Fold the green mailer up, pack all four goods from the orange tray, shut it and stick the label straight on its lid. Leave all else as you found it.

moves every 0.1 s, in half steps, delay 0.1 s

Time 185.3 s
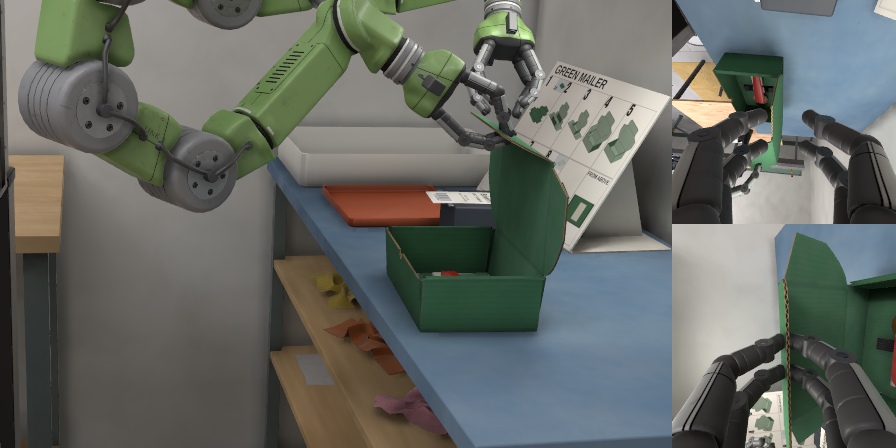C516 R562574622585553495447585495000t518496645i518508647m482508645r482496645e459582582 L572574681499580441599509511034t519525647i518475646m482475646r482525647e500530690

hold
hold
Rt500522487i500464474m500469479r500531480
Rt500508497i500486494m500488495r500512495
Rt500499500i500501500m500501500r500500501
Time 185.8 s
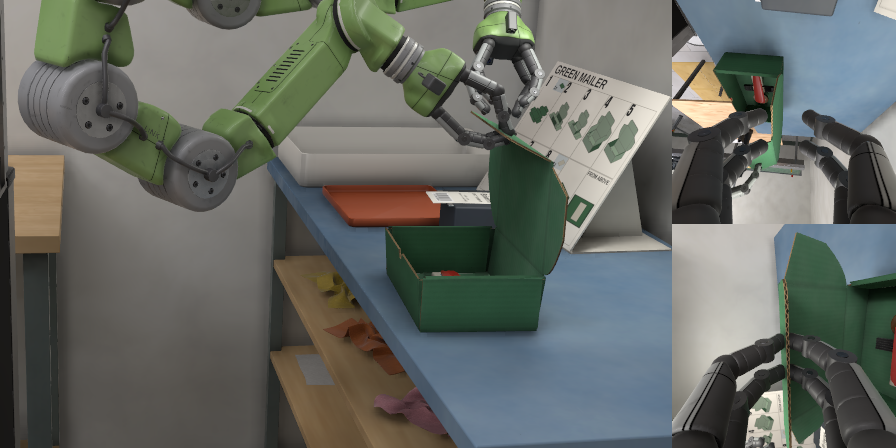C516 R562573622585553495447585495000t518496645i518508647m482508646r482495645e459582582 L572574681499580441599509511034t519525647i518475646m482475646r482525647e500530690

Rr500499500
Rt500499499i500501499m500501499r500499499
Rt500498499i500501499m500501499r500498499
Rt500494500i500505500m500505500r500494500
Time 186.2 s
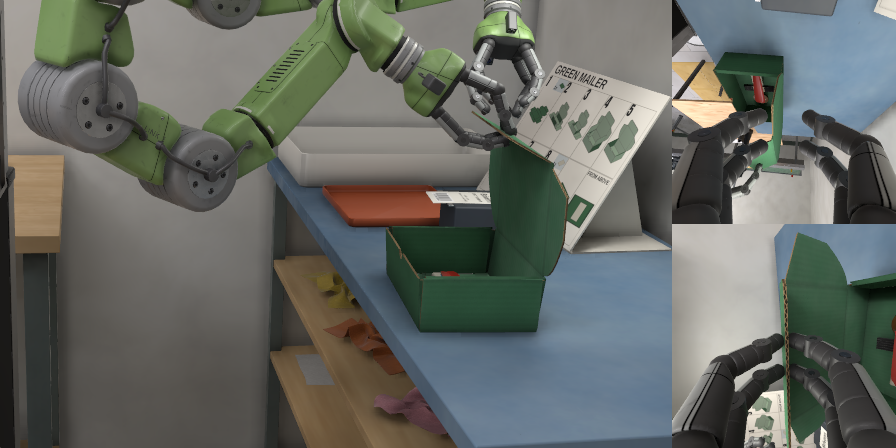C516 R562573622585553495447585495002t518493646i518511647m482511646r482493646e459582582 L572574681499580441599509511034t519525647i518475646m482475646r482525647e500530690

Rt500486500i500511499m500512500r500486500
Rt500483501i500515500m500516501r500482501
Ri500511500m500511501r500487501
hold
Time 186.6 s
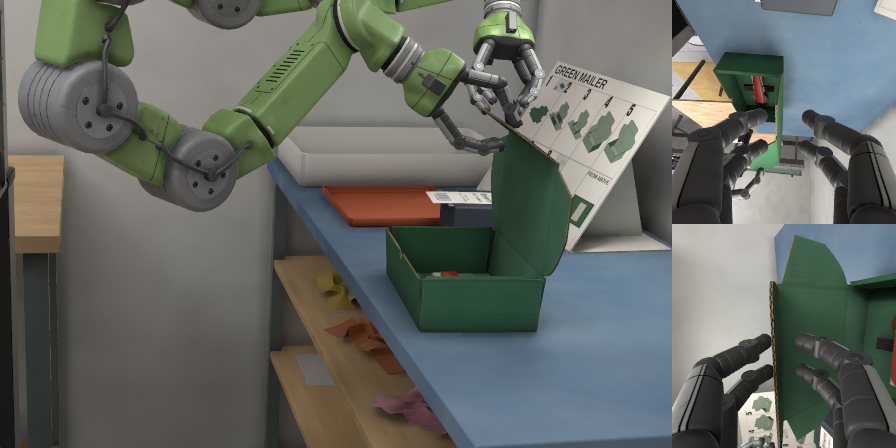C516 R562573622585553495447585495031t518476646i518523647m482524646r482477646e459582582 L572574681499580441599509511034t519525647i518475646m482475646r482525647e500530690

hold
R499498490r500499500
R502494453500500506500
R505490415498500513500
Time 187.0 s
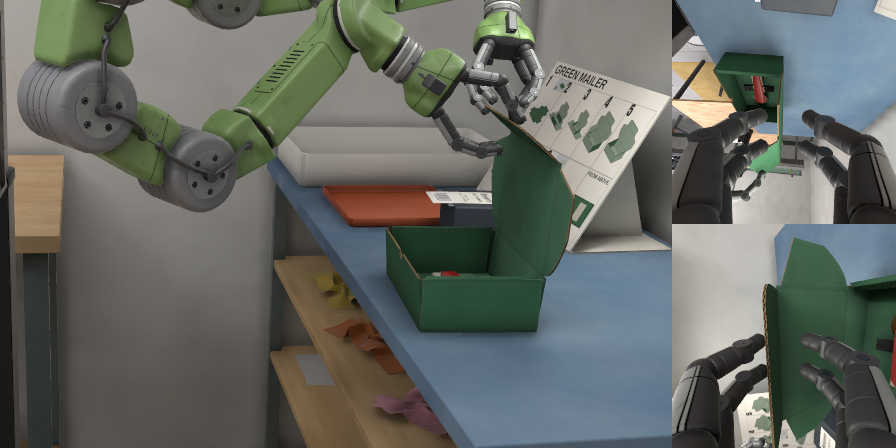C516 R562573618584554495446584494034t518474647i518525647m482525647r482475647e459582581 L572574681499580441599509511034t519525647i518475646m482475646r482525647e500530690

R504486392498500520500
R503486390499500523500
R504490400502498527500
R509494415508496531500
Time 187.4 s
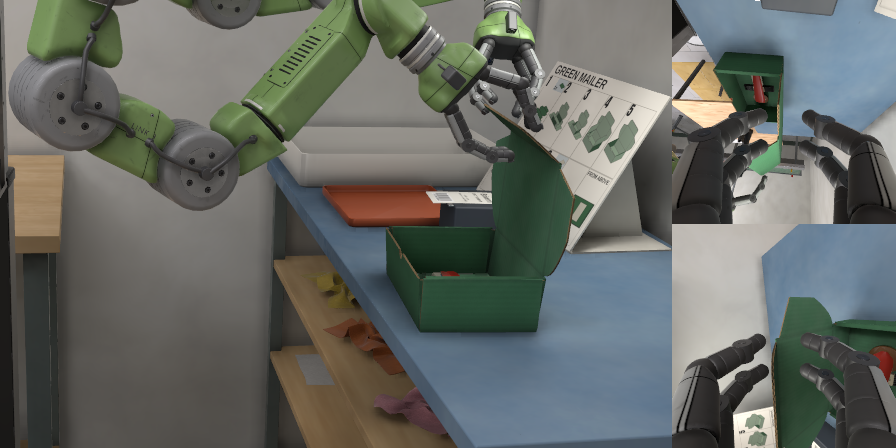C516 R563571597574567495433574493035t518474647i518525647m482525647r482475647e462578575 L572574681499580441599509511034t519525647i518475646m482475646r482525647e500530690

R519498442518490536500
R527500464528486542500
R530502476533486544500
R533504477535484544500
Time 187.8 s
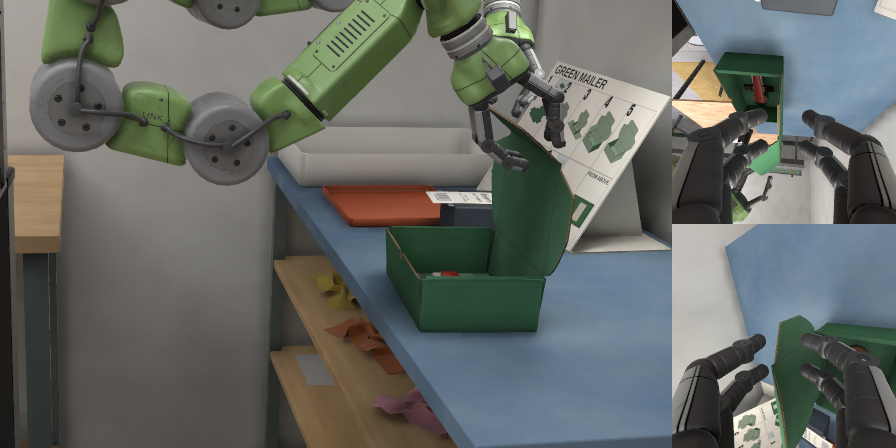C516 R568572589552584513415553498035t518474647i518525647m482525647r482475647e474566570 L572574681499580441599509511034t519525647i518475646m482475646r482525647e500530690

R532506475535484544500
R530506476535484544500
R531506478535484544500
R531506478535484544500
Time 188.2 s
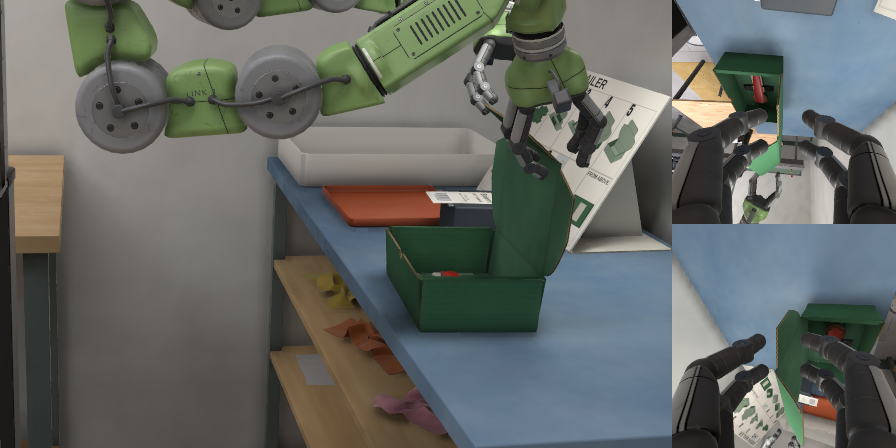C516 R574574585521590539403524496035t518474647i518525647m482525647r482475647e491550562 L572574681500581441599509511034t519525647i518475646m482475646r482525647e500530690

R531508480534486542500
R528508481531488538500e591428461
R517504488520492525500e563454474
R503502497509496510500e528482489
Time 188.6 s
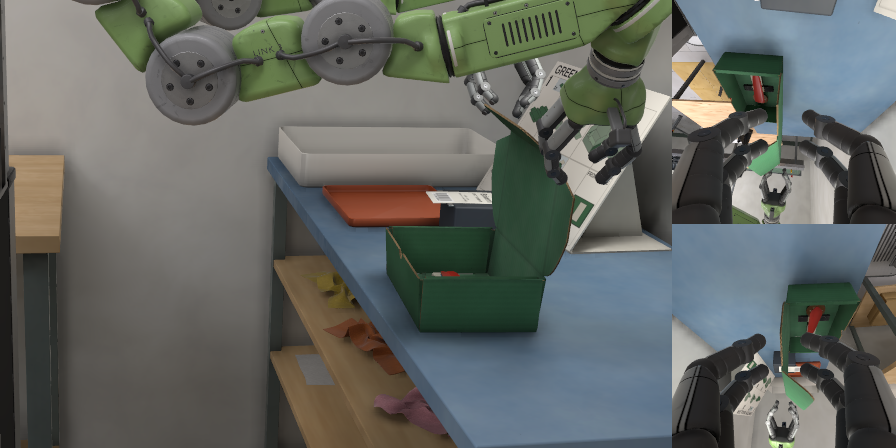C516 R580575581493582557401499490035t518474647i518525647m482525647r482475647e507535554 L573574681499581441599509511034t519526647i518475646m482475646r482525647e500530690

hold
R492498502
hold
R499500503 L495500497
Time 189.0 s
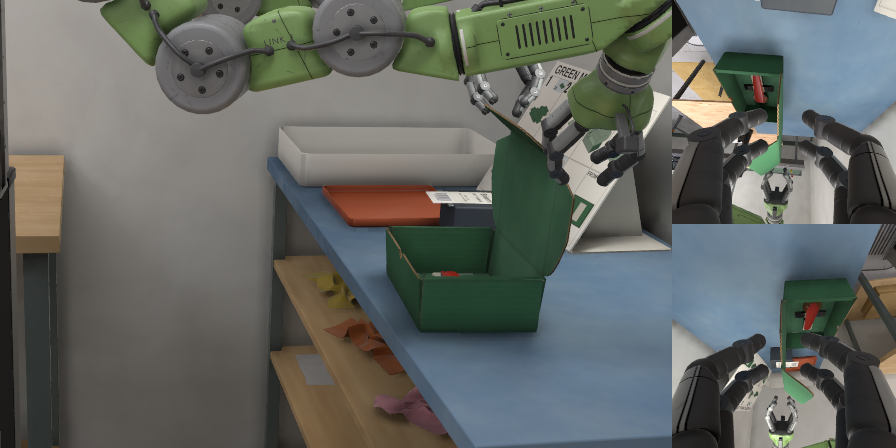C516 R579575581492581558401498489035t518474647i518525647m482525647r482475647e508534554 L572573681499581441599509511034t519525647i518475646m482475646r482525647e500530690

R503520516499502504500e515518508 L492524480499500498500e504500499
R508542531499502509500 L485554459501502496500
R503550537 L483562453
R496544533 L490550461
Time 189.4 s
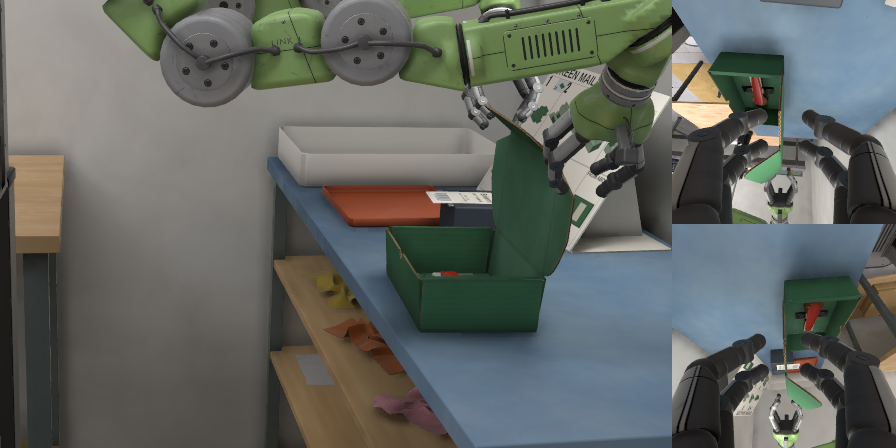C516 R581582586489581558401494490035t518474647i518525647m482525647r482475647e510538557 L571582675500581441599507510034t519526647i518475646m482475646r482525647e497537686

R490538528500502500500 L495536470499500498500
R490534528 L494536473
R491524519e500512508 L495524478e501542491
hold
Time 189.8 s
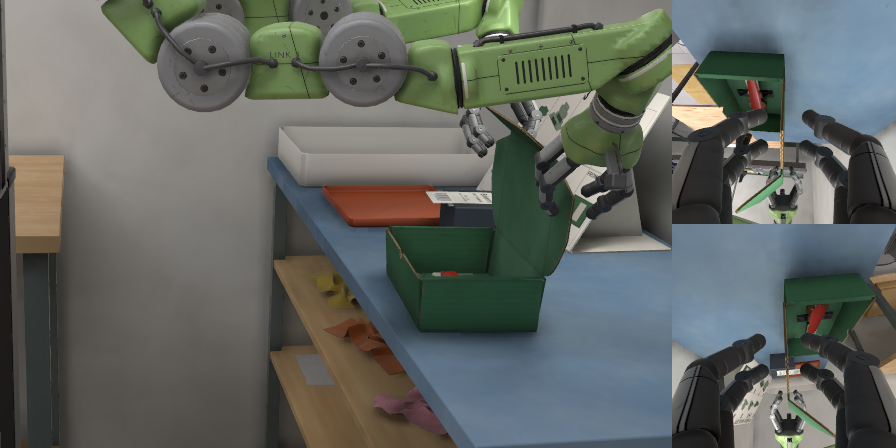C516 R580589592489581558401494491035t518474647i518525647m482525647r482475647e509544559 L571589669501581441599506510034t519526647i518475646m482475646r482525647e496545683

hold
hold
hold
hold
R496498501 L496498501
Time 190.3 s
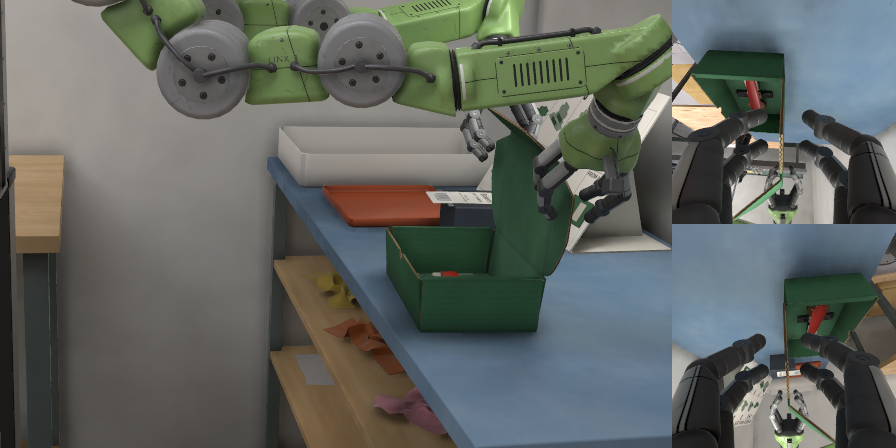C516 R580590592489581558401494491035t518474647i518525647m482525647r482475647e509543559 L571590669501581441599506510034t519526647i518475646m482475646r482525647e496546683

R496498501 L496498501
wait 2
Rt500504500i500495500m500495500r500505500 Lt500496500i500504500m500504500r500495500
Rt500505500 Lt500495500i500505500m500505500
Ri500495500m500495500r500505500 Lt500495500r500494500
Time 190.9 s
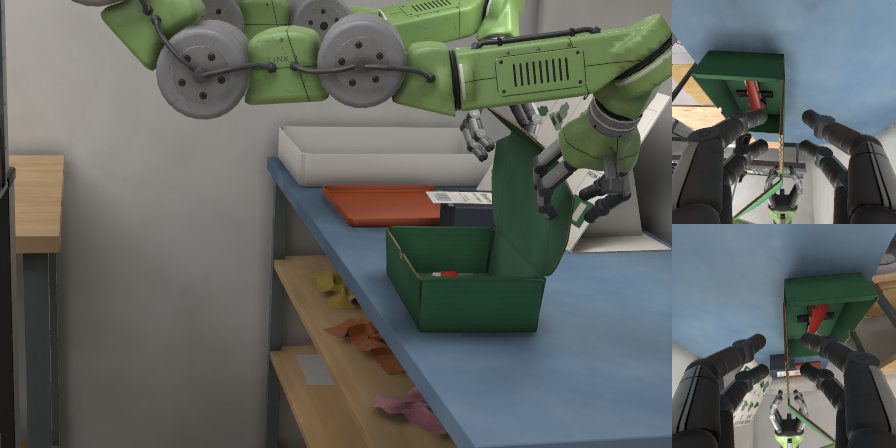C516 R580590592489581558401494491031t518476647i518523647m482524647r482476647e509544560 L571590669501581441599506510031t519524647i518476646m482476647r482523647e496546683

R496498501t500505500i500495500m500494500r500505500 Lt500495500i500505500m500505500r500494500
Rt500505500i500495500m500495500r500505500 Lt500495500i500505500m500505500r500494500
Rt500505500i500495500m500494500r500505500 Lt500495500i500505500m500505500r500494500
Rt500505500i500495500m500494500r500505500 Lt500495500i500505500m500505500r500494500
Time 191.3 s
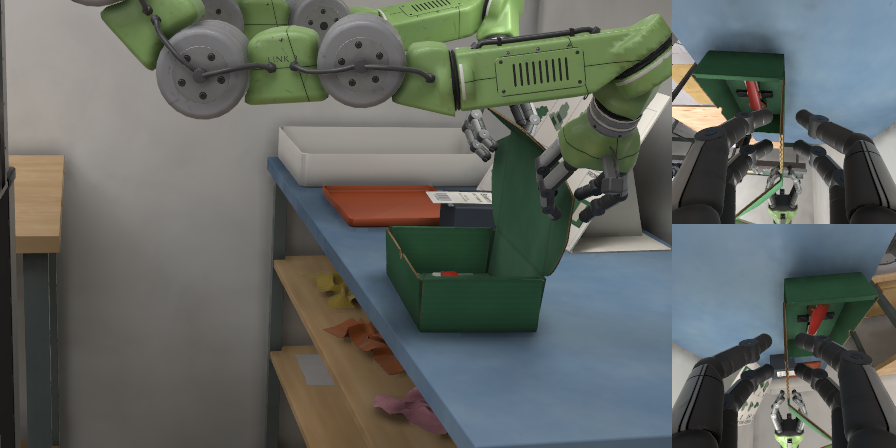C516 R580590592489581558401494491019t518482646i518517647m482517647r482482647e509544560 L571590669501581441599506510019t519517647i518482646m482482647r482517647e496546683

Rt500505500i500495500m500494500r500505500 Lt500495500i500505500m500505500r500494500
Rt500505500i500495500m500494500r500505500 Lt500495500i500505500m500505500r500494500
Rt500505500i500494500m500494500r500505500 Lt500495500i500505500m500505500r500494500
R496498499t500505500i500494500m500494500r500505500 Lt500495500i500505500m500505500r500494500
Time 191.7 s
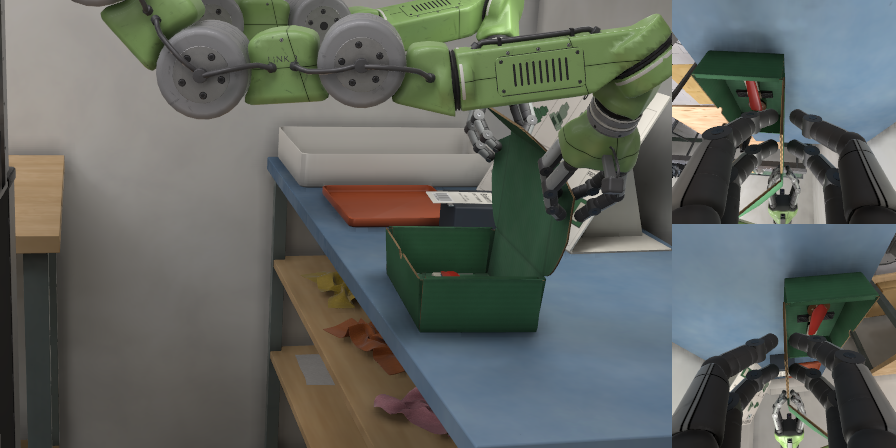C516 R580590592489581558401494491007t518488646i518512647m482511647r482488647e509544560 L571590669501581441599506510008t519511647i518488647m482488647r482510647e496546683

Rt500505500i500494500m500494500r500505500 Lt500495500i500505500m500505500r500495499
Rt500505500i500495500m500499499r500505500 Lt500495500i500505500m500505500r500499499
Rt500504498i500494497m500492496r500505497 Lt500498499i500505498m500504498r500494497
Rt500516491i500477486m500475485r500522487 Lt500486492i500522488m500522488r500476487
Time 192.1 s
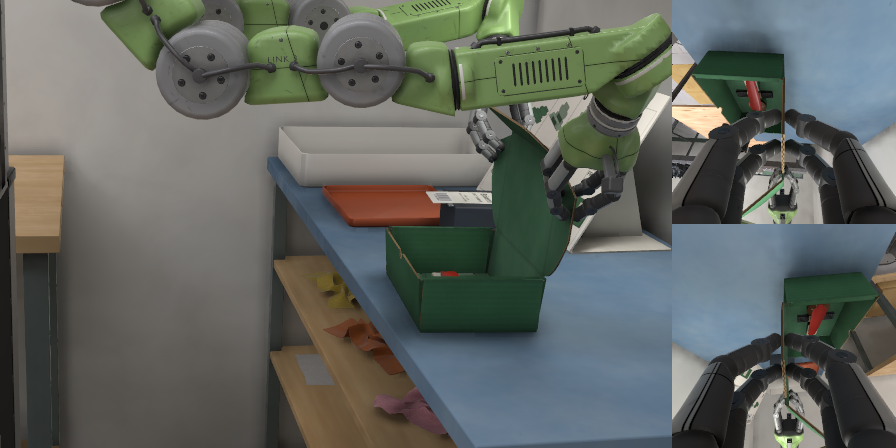C516 R580589592489581558401494491000t518492647i518508648m482509648r482492647e509543560 L571590669501581441599506510000t519507647i518491647m482491647r482508647e496546683

Rt500526483i500462472m500460472r500536474 Lt500475483i500536474m500536474r500461473
R494498500500506500500t500530479i500458466m500457466r500541468e497514499 L494498500500494500500t500470479i500542467m500541468r500456465e504494501
R487496498500520500500i500459467r500540469e497512499 L487496500502480499500i500541468e477534495
R479496498497534499500m500458467e454544502 L480496498502466499500r500458466e480536496
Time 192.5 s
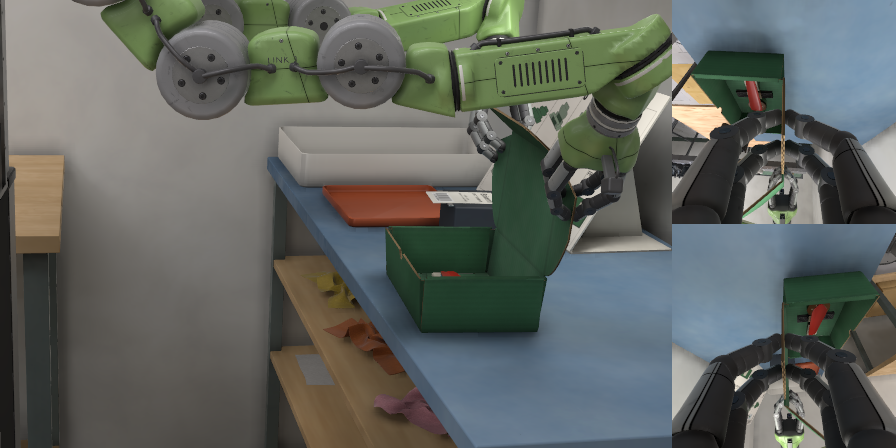C516 R580590592491581558400493494000t518494646i518506646m482506646r482494645e506546560 L571590669502581441599507513000t519505645i518493646m482493646r482505646e494548683

R475496500497540499500e444558503 L476498497502462499500
R473496502499540496500e443554505 L478496496502462499500r500458467
R475498501499540498500 L477500493502462499500
R480496504499540498500 L481498491501462497500
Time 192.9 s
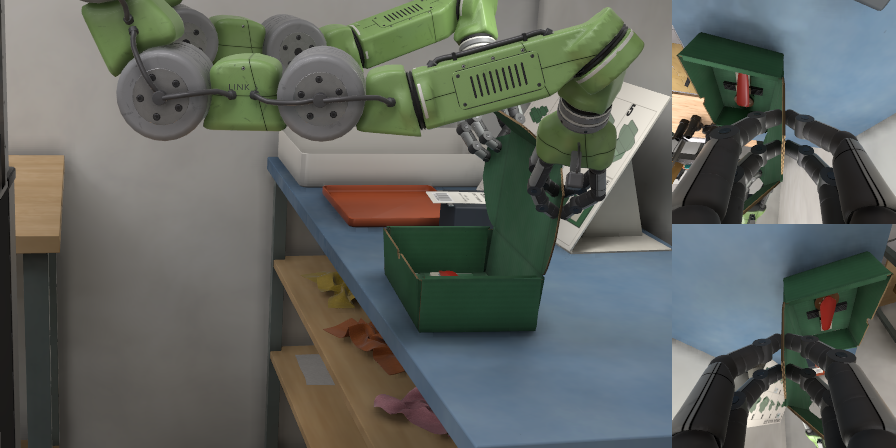C516 R576589592508582557402496521000t518494646i518506646m482506646r482494645e493557561 L567589668518582445592505539000t518505645i518493646m482493646r482505646e484561680

R480500504499540496500 L480500490501462497500
R479500507501540496500 L480500490501462497500
R477498507501540496500 L480500490501462497500
R478498509501540496500 L481498487501462496500
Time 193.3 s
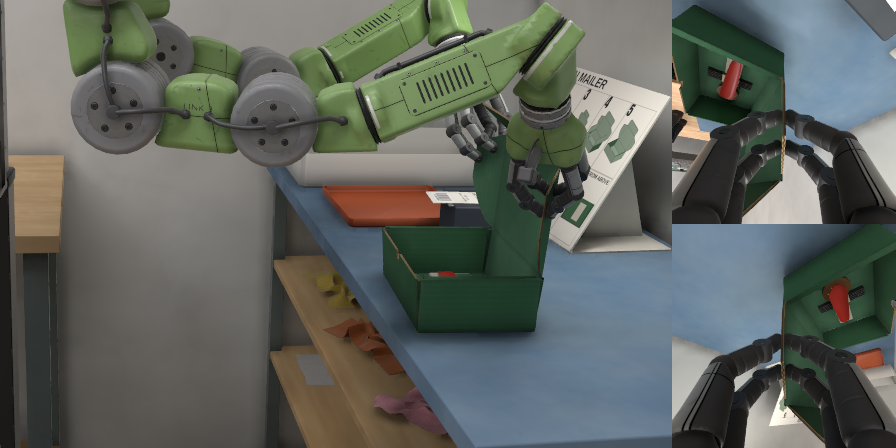C516 R573589593526582551412498548000t518494645i518506646m482506646r482494645e481564563 L564589667534582454578503562000t518505645i518493645m482493646r482505646e474572676

R478500511501540496500 L483500486501462496500
R480500510501540496500 L483500485499460496500
R481502512503540495500 L484500484499460498500
R481502514503540495500 L484500484499462496500
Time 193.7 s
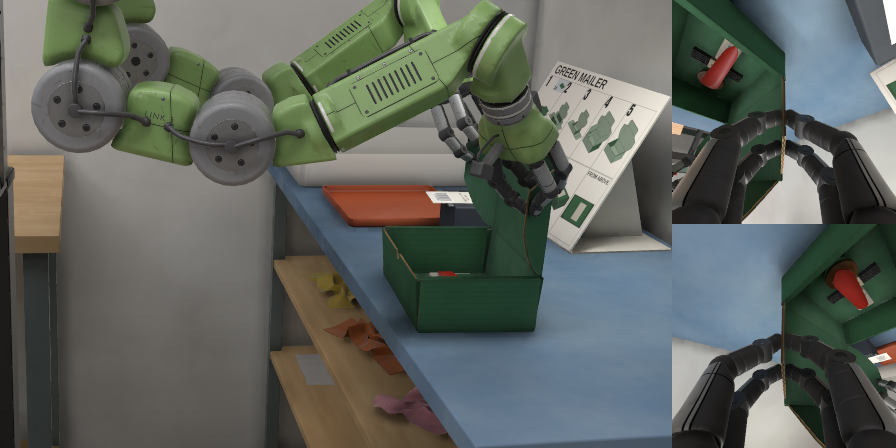C516 R569589595542581541430501571000t518494645i518506645m482506646r482494645e470570565 L561589665548581466558500582000t518505645i518493645m482493646r482505646e466579670

R481502514503538495500 L486502483501462496500
R484502516503538495500 L486502483498462494500
R484502516503538495500 L486502483498462494500
R482504516504540492500 L486502483498462494500
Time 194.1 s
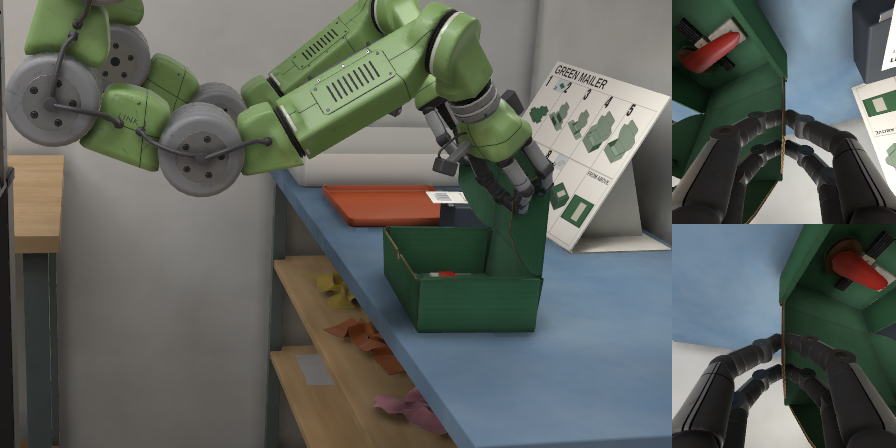C516 R566590597555579528452502588000t518494645i518506645m482506646r482494645e462574568 L559590662558579480534499594000t519505645i518493645m482493646r482505646e458583665

R480506517505538490500 L488504481498462494500
R479508515507538487500 L488504481497464490500
R479508515506538486500 L486504481498464488500
R477512514507534483500 L484506482498464486500
